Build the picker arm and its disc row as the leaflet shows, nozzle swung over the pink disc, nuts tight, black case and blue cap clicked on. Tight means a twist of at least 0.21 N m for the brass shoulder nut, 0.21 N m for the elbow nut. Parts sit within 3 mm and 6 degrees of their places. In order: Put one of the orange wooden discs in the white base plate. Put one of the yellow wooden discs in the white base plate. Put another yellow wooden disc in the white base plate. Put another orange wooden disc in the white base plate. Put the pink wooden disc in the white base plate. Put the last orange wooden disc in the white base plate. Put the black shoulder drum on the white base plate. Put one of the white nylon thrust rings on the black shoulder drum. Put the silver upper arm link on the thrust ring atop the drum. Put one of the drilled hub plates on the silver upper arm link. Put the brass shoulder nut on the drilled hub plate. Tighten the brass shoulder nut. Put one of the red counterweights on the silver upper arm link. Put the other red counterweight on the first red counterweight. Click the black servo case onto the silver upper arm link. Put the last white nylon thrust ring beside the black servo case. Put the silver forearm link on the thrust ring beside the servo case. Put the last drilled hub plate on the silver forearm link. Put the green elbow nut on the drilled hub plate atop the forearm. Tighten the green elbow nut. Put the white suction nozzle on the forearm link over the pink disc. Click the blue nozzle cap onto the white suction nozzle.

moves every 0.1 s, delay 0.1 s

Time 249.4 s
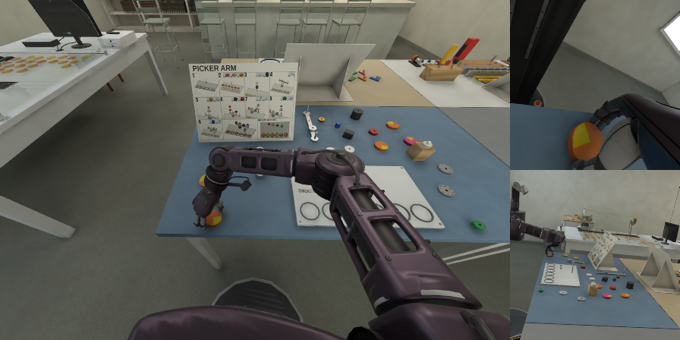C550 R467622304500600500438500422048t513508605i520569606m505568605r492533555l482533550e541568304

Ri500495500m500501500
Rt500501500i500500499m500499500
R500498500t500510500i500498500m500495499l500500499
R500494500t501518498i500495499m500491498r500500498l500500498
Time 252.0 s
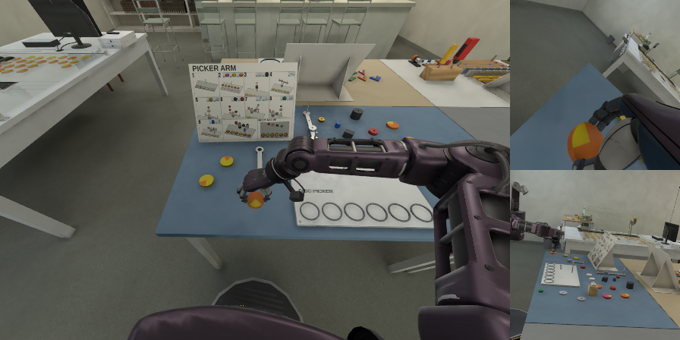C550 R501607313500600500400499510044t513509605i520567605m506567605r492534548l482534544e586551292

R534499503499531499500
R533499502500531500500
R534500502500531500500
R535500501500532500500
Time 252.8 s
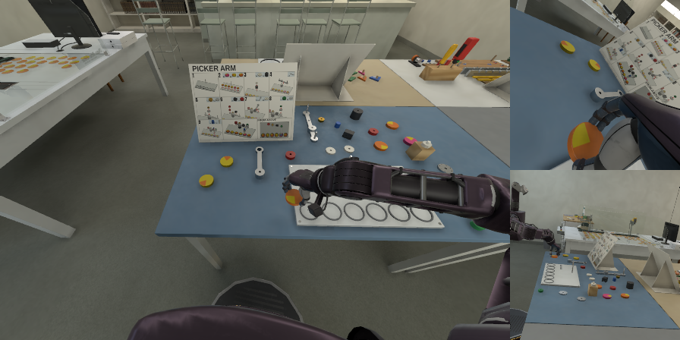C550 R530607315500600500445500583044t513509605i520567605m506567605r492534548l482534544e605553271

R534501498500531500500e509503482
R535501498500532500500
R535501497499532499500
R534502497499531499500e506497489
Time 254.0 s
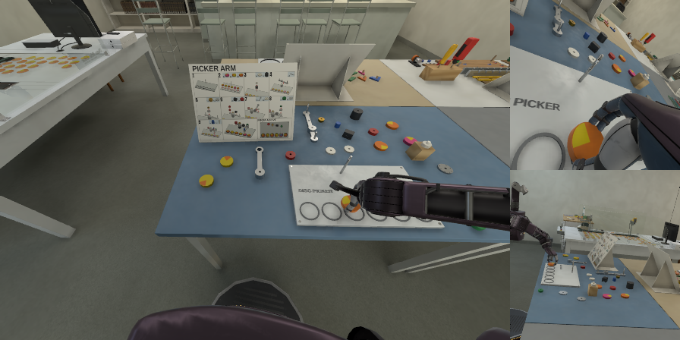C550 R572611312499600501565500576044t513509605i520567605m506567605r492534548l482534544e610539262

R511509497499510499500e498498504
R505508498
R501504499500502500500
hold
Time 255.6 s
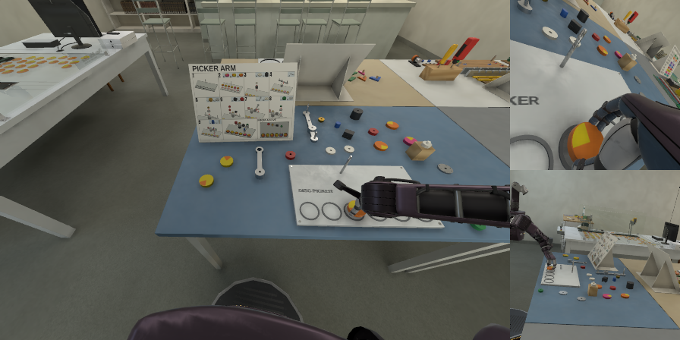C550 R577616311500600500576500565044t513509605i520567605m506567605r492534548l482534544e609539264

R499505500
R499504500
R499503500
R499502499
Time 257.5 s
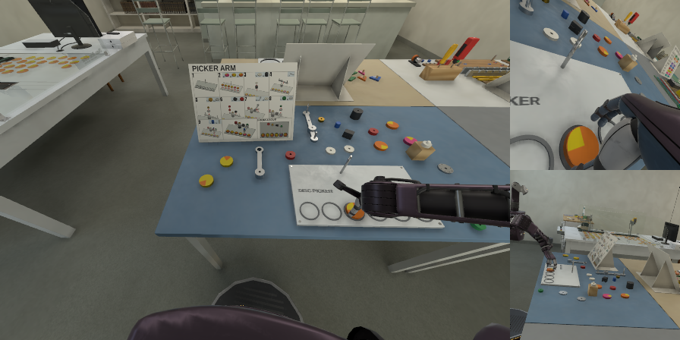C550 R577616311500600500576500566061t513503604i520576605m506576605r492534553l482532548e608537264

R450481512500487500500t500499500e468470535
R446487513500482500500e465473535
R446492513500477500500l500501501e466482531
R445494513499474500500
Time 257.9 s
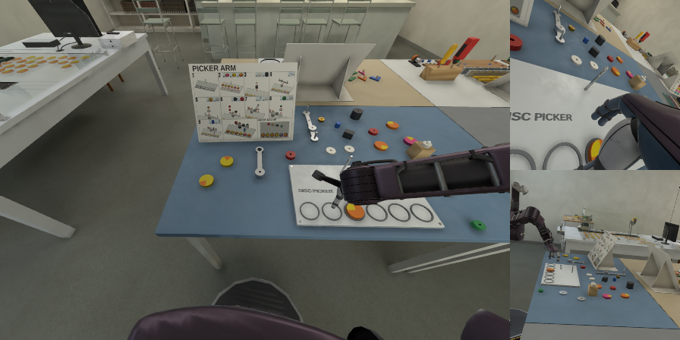C550 R559606315500600501564499577066t512500604i520579605m506578605r492534555l482532549e597525276

R444496513499472500500
R444497514500472501500
R444498514500472501500
R444499514501472501500
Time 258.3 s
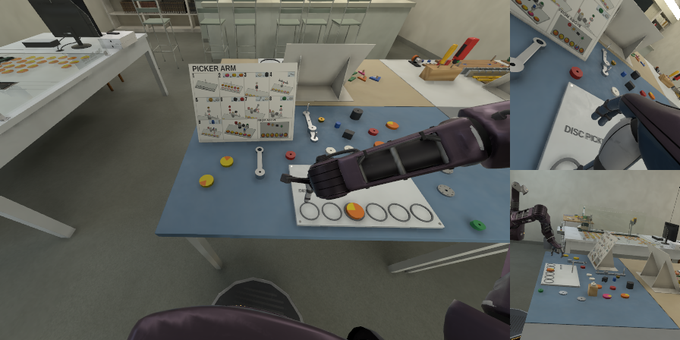C550 R536604321501600500531500595066t512500604i520579605m506578605r492534555l482533550e584523287

R445499513501473501500
R444500513500472501500e470502517
R445500514500472500500e469500515
R444500514500472500500
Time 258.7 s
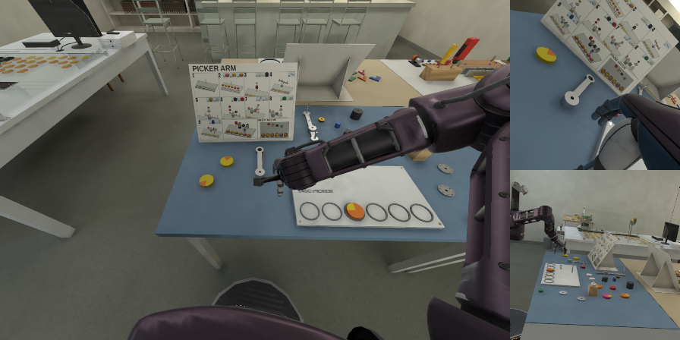C550 R516604325500600500497500600066t512500604i520579605m506578605r492534555l482533550e572523295

R445500513501473501500e475517515
R444500514501473501500e481528516
R445501514500472501500e478525514
R445503514500472501500
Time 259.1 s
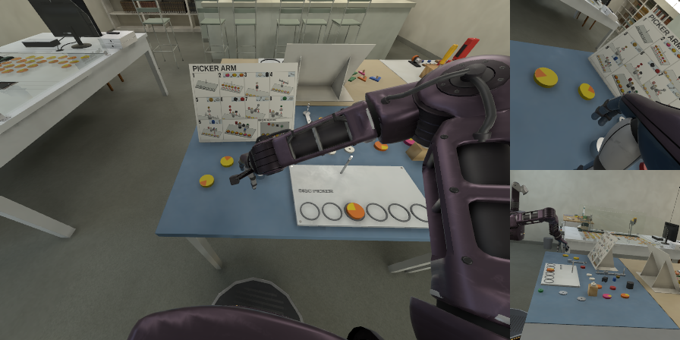C550 R491604331501600500455501589066t512500604i520579605m506578605r492534555l482533550e561528301

R445504514501472501500
R445505515501473501500e460517509
R450507514501476501500e466530508
R457509512501479501500e471541507
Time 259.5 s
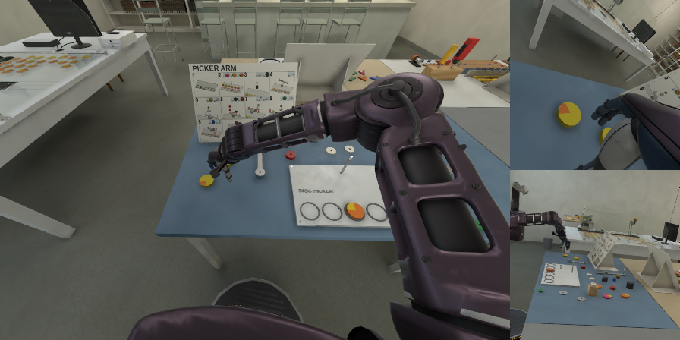C550 R469606336501600499424501565066t512500604i520579605m506578605r492534555l482533550e546534305

R469512509501485501500e481540503
R481513506501491501500e486533502
R491510502500496500500
R498503501
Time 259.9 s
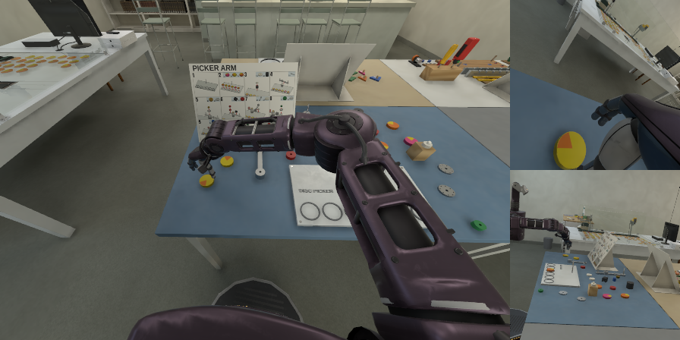C550 R455610339500600500411500546066t512500604i520579605m506578605r492534555l482533550e536549306

hold
hold
hold
hold
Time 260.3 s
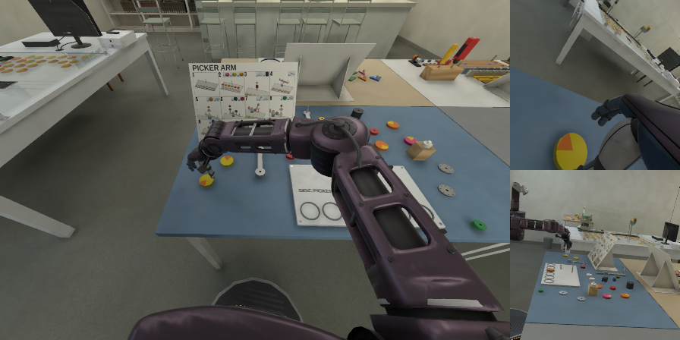C550 R454611340500600500411500545066t512500604i520579605m506578605r492534555l482533550e535550306

hold
R501500499
hold
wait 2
R500510499e500513500
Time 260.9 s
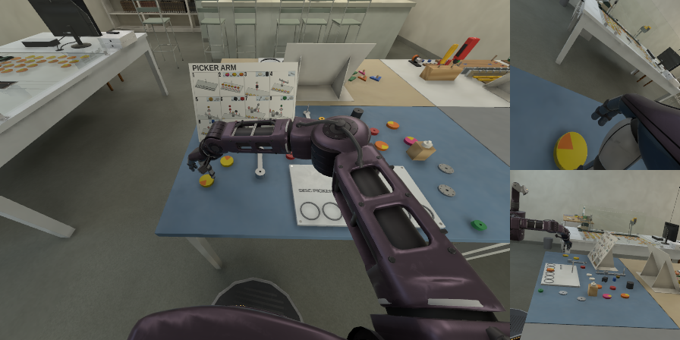C550 R455611340500600500411500545066t512500604i520579605m506578605r492534555l482533550e536550306

R500520498e501523499
R500524498e503528497
R500521499t500505500i500495500m500495500e501525497
R499515499e500520497
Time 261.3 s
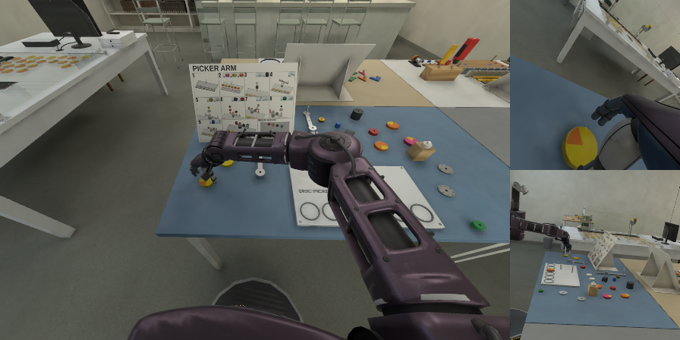C550 R455619339500600499411500546066t512500604i520579605m506578605r492534555l482533550e536558306

R499509500501500500500t500505500i500495500m500495500e499514498
R499504500t500505500i500495500m500495500
R500502499t500505500i500495500m500495500
Rt500504500i500495500m500495500
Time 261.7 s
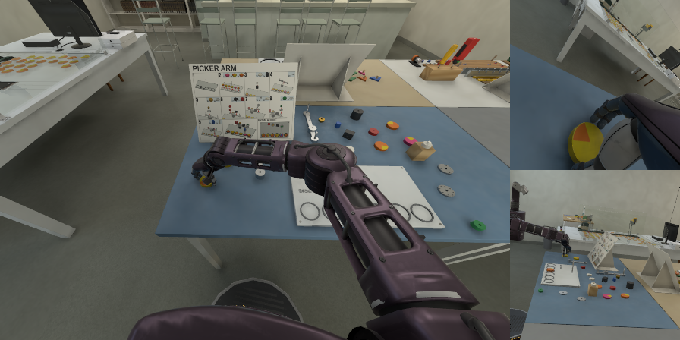C550 R455622340500600500411500545054t513506605i520573605m506572605r492534555l482533550e536564305

Rt500504500i500495500m500495500
Rt500499500i500495500m500500501
Rt500501500i500499500m499500500
Rt500509500i499498500m500497500
R500499499t501517498i499495499m500493498r499500497l500500498
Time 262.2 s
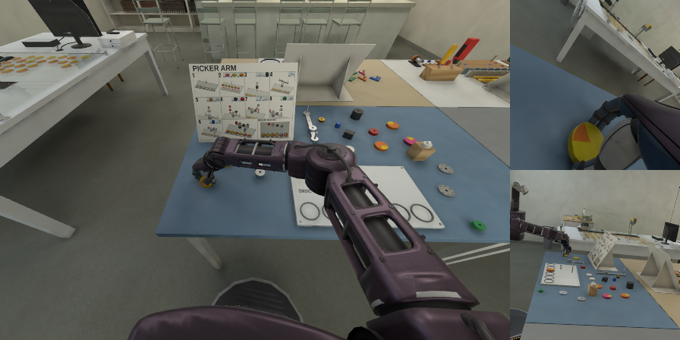C550 R455622339500600500411500545048t513507605i520567605m505569606r492534555l482533550e536564305

R500497499t501520497i499492499m500491498
R499494499t501518497i499491499l501500498e502504499
R499489499t501518497i499489499m500489498r500500498l501501498e503505499
R500485499r500500498e504504499
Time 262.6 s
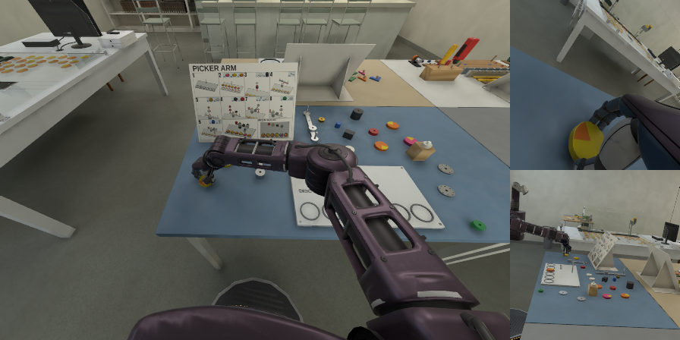C550 R455621339500600500411500545044t513510604i520568605m505568605r491534552l482533548e536564305

R500489500r500500498l500500498
hold
R499499499t501519497m500491498r500500498l500500498
hold
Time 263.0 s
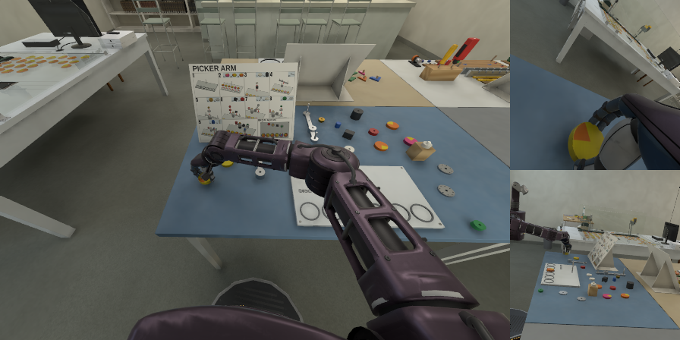C550 R455617340500600500411500546044t513510604i520567605m505567605r491534550l482533545e537565305

hold
Rr500501498l500501499
R501498499
R507490497
R515481495500501500500
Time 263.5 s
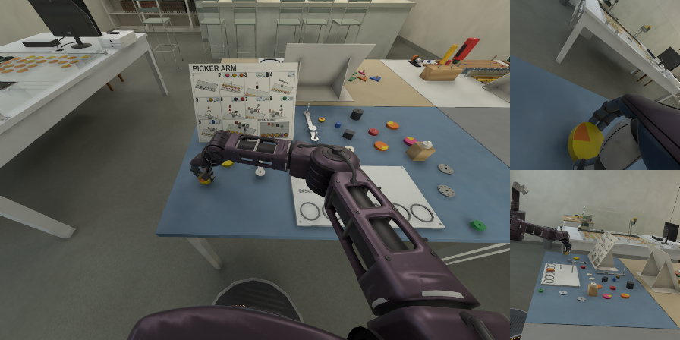C550 R455617339500600500411500545044t513510604i520567605m505567605r492535547l482535544e537565305

R530479491500503500500
R543482486500504500500
R552486484500505500500
R554490483499505500500e555493488
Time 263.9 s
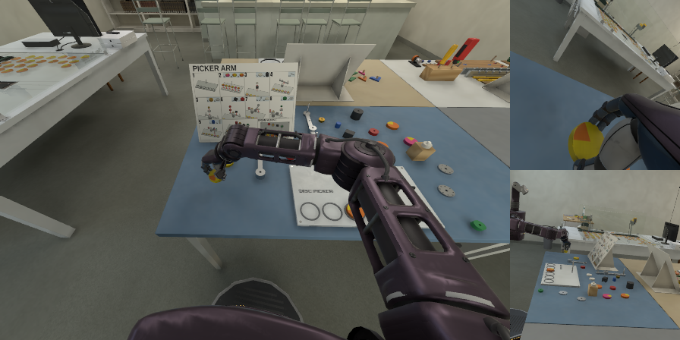C550 R469609336500600501413500549044t513510604i520567605m505567605r492535547l482535544e550561305

R554494483499505500500e554492484
R554497483499506500500
R555498483499506500500
R555499483499506499500
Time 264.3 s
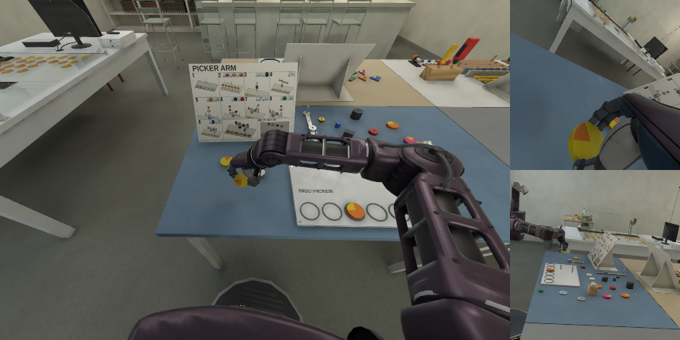C550 R491607329499600501417499556044t513510604i520567605m505567605r492535547l482535544e572559299

R555500483499505499500
R555501483499505499500
R555501483500506500500
R554501483500506500500e541494455
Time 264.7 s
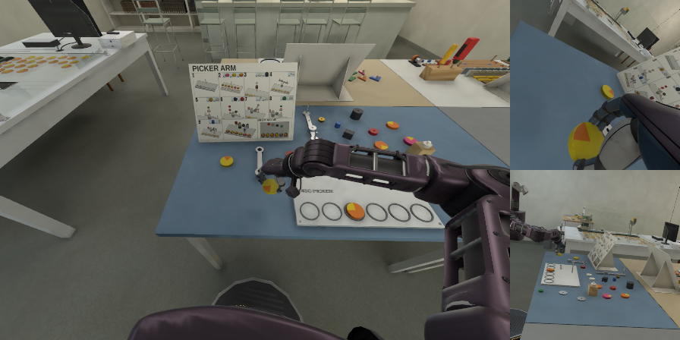C550 R514606323500600500422499562044t513510604i520567605m505567605r492535547l482535544e592558286

R554501483499506499500e537492453
R554502484499505499500e531493452
R554504484499505499500e528494449
R553506484500506500500
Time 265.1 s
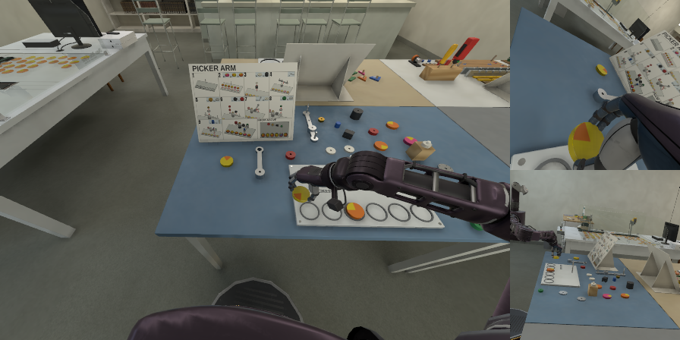C550 R536607317500600500427500568044t513510604i520567605m505567605r492535547l482535544e607556267

R549508485500506500500
R543510486499505500500
R531513490499503499500
R520514494500502499500
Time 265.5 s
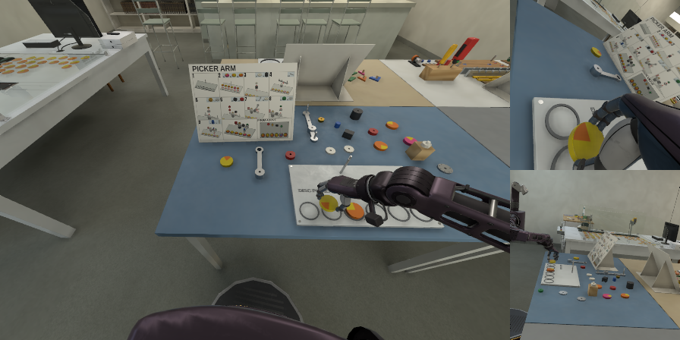C550 R554610312499600500432499573044t513510604i520567605m505567605r492535547l482535544e615555248

R509510498
hold
R499500500
hold
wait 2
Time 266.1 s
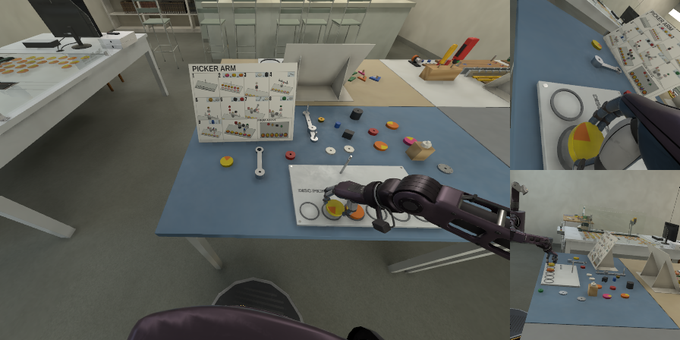C550 R559614311500600500433500574044t513510604i520567605m505567605r492535547l482535544e616556244

hold
R498500500
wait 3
R499504500
R499508500
R499509500
R499507500500501500500
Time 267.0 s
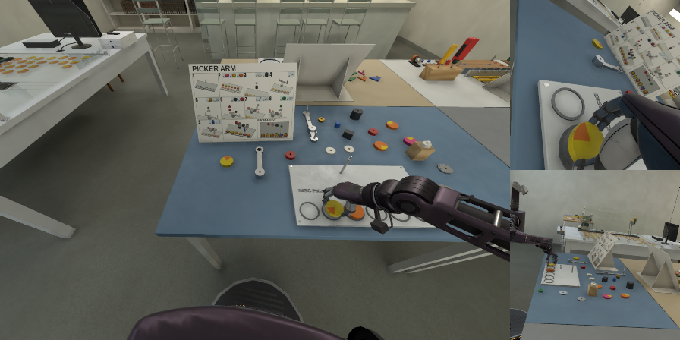C550 R559616311500600500433500574044t513510604i520567605m505567605r492535547l482535544e616556244

R499505500
R499504500
R499504500
R499503500
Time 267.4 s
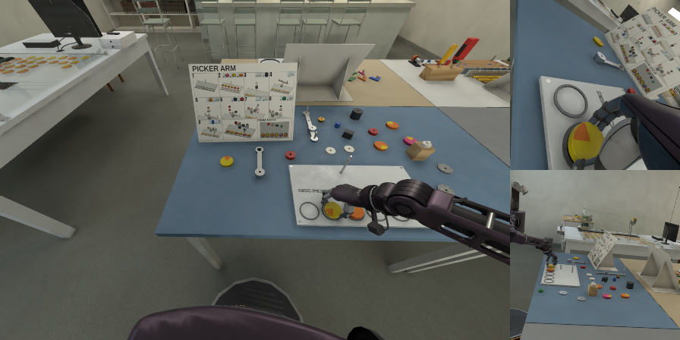C550 R559618311500600500434500575044t513510604i520567605m505567605r492535547l482535544e616557245

hold
hold
hold
R499500500500499500500t500510499i500495499m500495499r500501500
Rt499500500i500499500m500499500r500500499
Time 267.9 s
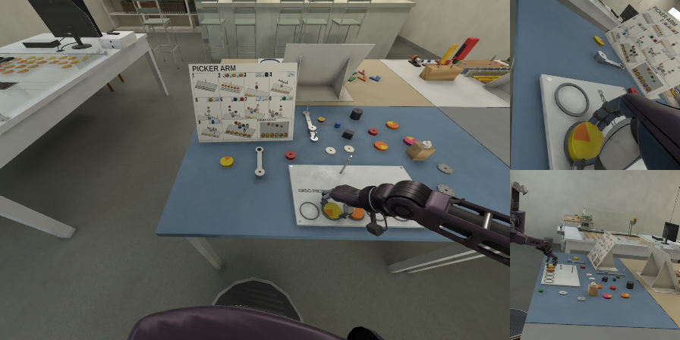C550 R559619311500600500434500575044t513510604i520567605m505567605r492535547l482535544e616557245

R499500500500499500500t500498500i500502500m500502500r500499500
Rt500496500i500505500m500504500r500499500
Rt500494500i500509500m500508500r500500501l500500501
Rm500507500r500499503l501498502
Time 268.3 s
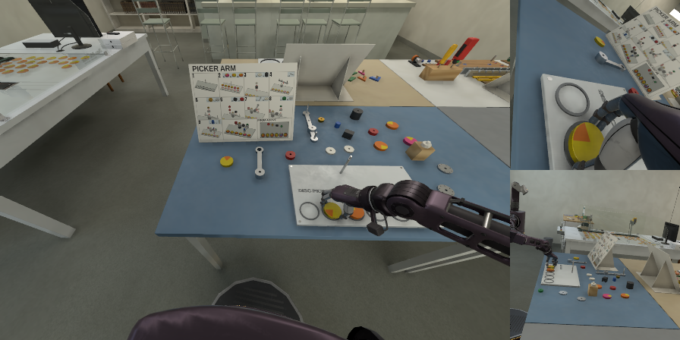C550 R559619311500600500433500574049t512507604i520569605m505569605r492534547l482535543e616558245

Rt500498500i499504500m500504500r500499506l501498505
R499496500
R498485500
R493473503t500497500i500503500m500503500r500500502
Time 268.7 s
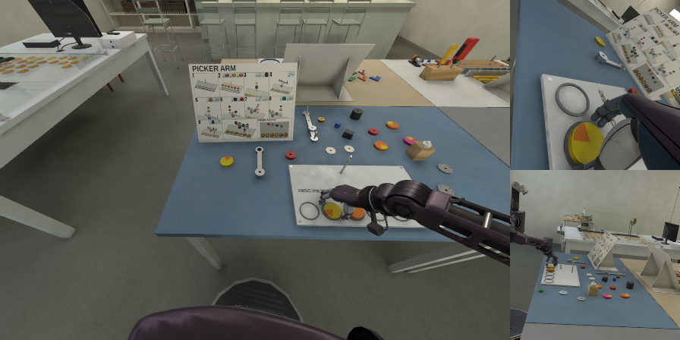C550 R559619311500600500433500574060t512502604i520576605m505576605r492533552l482533547e616557245

R479469511500501500500l500500501
R465473520500503500500i500502500l500500501
R456480527500506499500r500500501l500500501e485496549
R453487529500508499500e479497554
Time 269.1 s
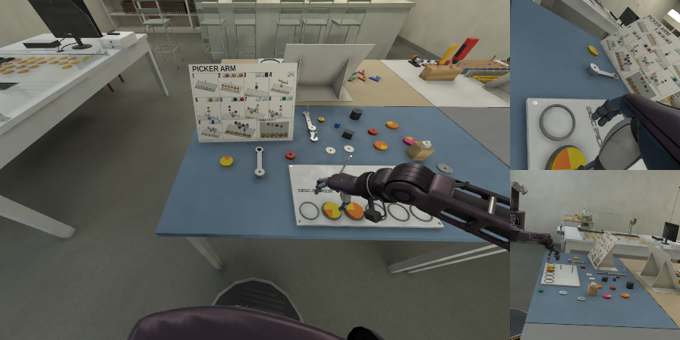C550 R552608315499600500434499575066t512500604i520579605m505578605r492533554l482533549e614555252

R451492530500509500500
R450495529500510501500
R450497529500510500500
R450498529501511500500
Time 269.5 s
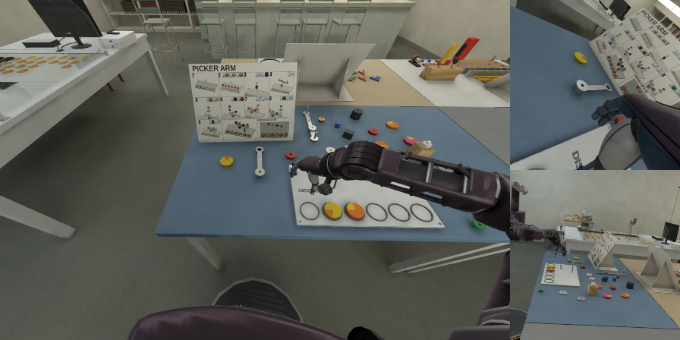C550 R532604327500600500444500583066t512500604i520579605m505578605r492533555l482533550e603555274

R450498529501511500500e456502544
R451499529501510500500
R450500529501510500500
R450501529501511500500
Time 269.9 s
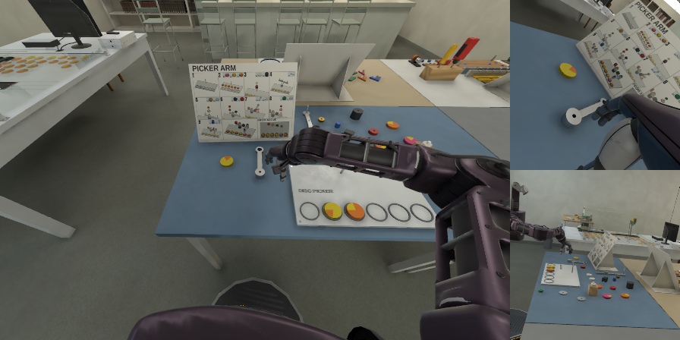C550 R513603338500600500457500590066t512500604i520579605m505578605r492533555l482533550e585556292

R450501529500511500500
R451502529500510500500e443501522
R451503529501510500500e442499517
R452505529501510500500
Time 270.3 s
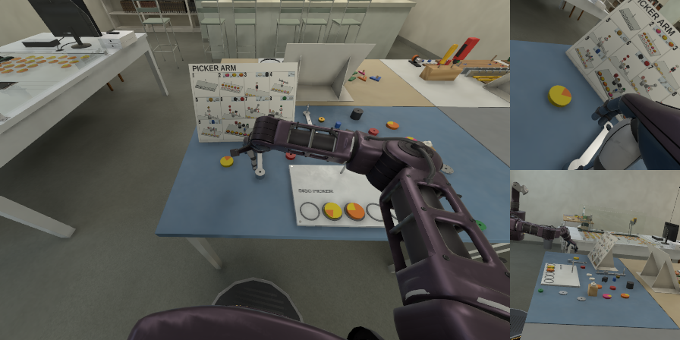C550 R492604350500600499471501596066t512500604i520579605m505578605r492533555l482533550e563558303

R455508526501510500500
R461511523501509500500
R472514516501506500500
R484514510501504500500
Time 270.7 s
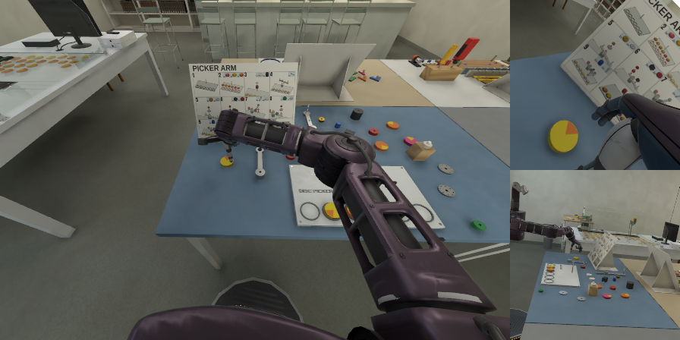C550 R474607361500600499484501599066t512500604i520579605m505578605r492533555l482533550e538559306

R493509505
hold
hold
hold
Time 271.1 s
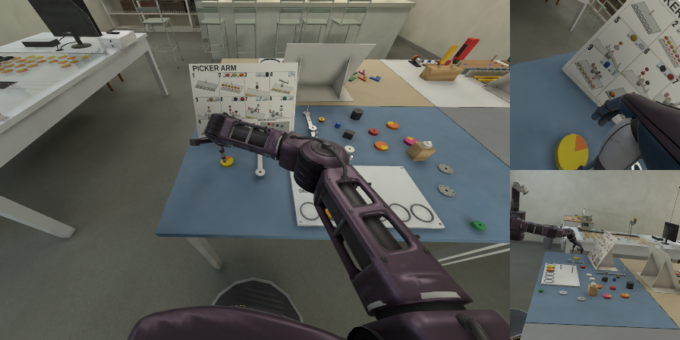C550 R469611364500600499488501599066t512500604i520579605m505578605r492533555l482533550e531562305

hold
hold
R501500499
hold
hold
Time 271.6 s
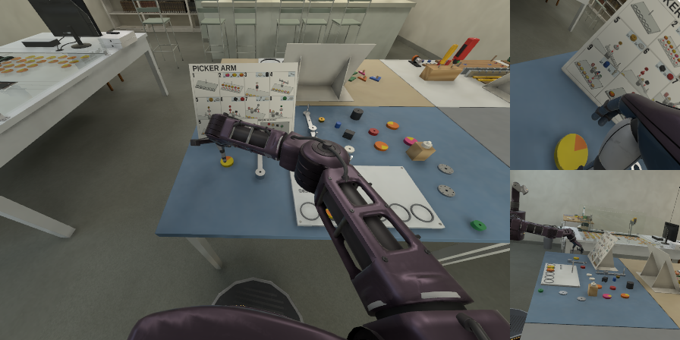C550 R470611364500600500488500599066t512500604i520579605m505578605r492533555l482533550e531562305

hold
R501510498
R501520497
R501524498
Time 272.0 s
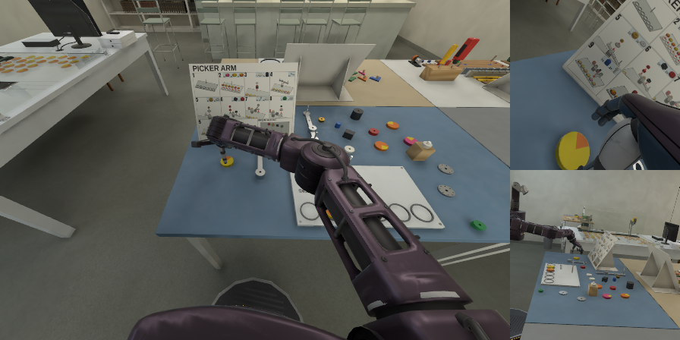C550 R470614364500600500488500599066t512500604i520579605m505578605r492533555l482533550e531563305

R500521499t500505500i500495500m500495500
R500515499
R499509499t500505500m500495500
Rt500505500i500495500m500495500
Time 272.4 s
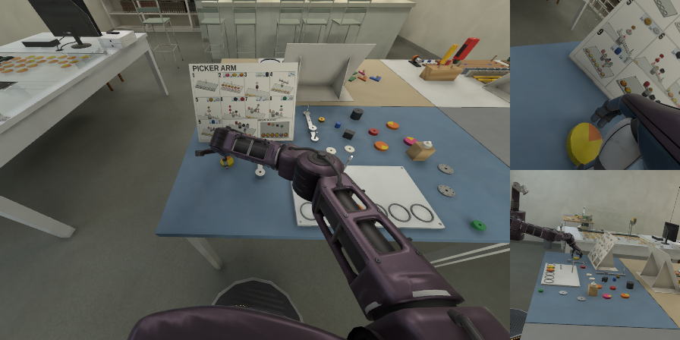C550 R470621363500600500488500599058t512504604i520574605m505574605r492533555l482533550e531568303

Rt500505500m500495500
Rt500505500i500495500m500495500
Rt500505500i500495500m500495500
Rt501500500i500495500m500499500
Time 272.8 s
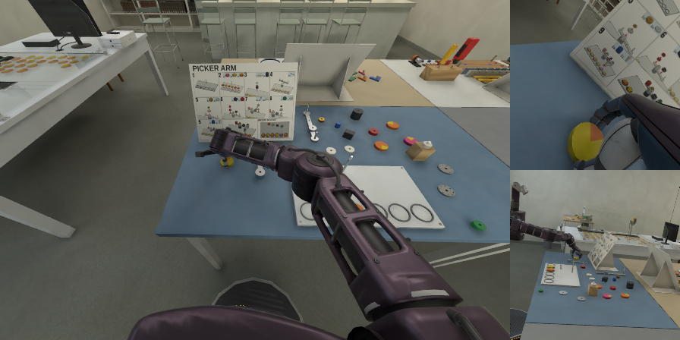C550 R470622363500600500488500599048t512508604i520569605m505569605r492533555l482533550e530568303

R500500499i500498500
Rt500508500i500498500m500497499
R500499499t500516498i500495499m500493498r500500498l500501498
R500497499t501521497i499492499m500491498l501500498
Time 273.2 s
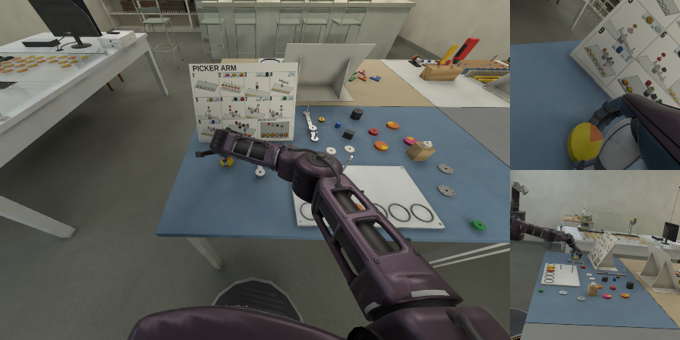C550 R470622363500600500488500599047t513508604i520567606m505568605r492533555l482533550e530568303

R500494499t501519497r500500497l501500498
R499489499t501519497i499490499m500489498l501500498e501491502
R499485499r500500498
R500488499r500500498l500500498
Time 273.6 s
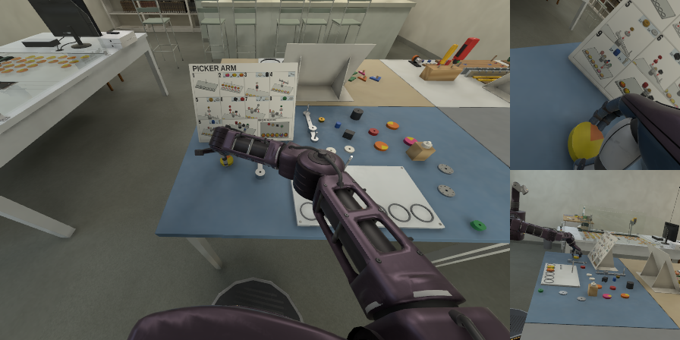C550 R470619363500600500488500599044t513510604i520567605m505568605r492533552l483533547e531567304

R500495499
Rr500500498l500500498
hold
hold
R500490499500497500500m500490498r500501499l500501499
